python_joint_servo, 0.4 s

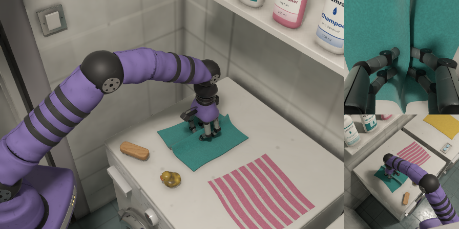R joints -34 49 8 73 -7 59 -94, 530 377 18, 0 0 -100, -73 68 0, 11, tips 18 -9 147, 18 17 147, -18 14 147, -18 -15 147. Torso joints 491. Camera 570 -466 941, -12 70 -71, 99 15 -2
arm.servo_j([-0.599, 0.847, 0.134, 1.274, -0.114, 1.026, -1.644])
arm.gripper.move(0.011)
arm.move_thumb(0.018, -0.009, 0.147)
arm.move_index(0.018, 0.017, 0.147)
arm.move_middle(-0.018, 0.014, 0.147)
arm.move_ring(-0.018, -0.015, 0.147)
torso.move(0.491)

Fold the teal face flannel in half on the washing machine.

arm.servo_j([-0.600, 0.852, 0.133, 1.273, -0.115, 1.024, -1.643])
arm.gripper.move(0.000)
arm.move_thumb(0.018, -0.006, 0.147)
arm.move_index(0.018, 0.010, 0.147)
arm.move_middle(-0.018, 0.005, 0.147)
arm.move_ring(-0.018, -0.008, 0.147)
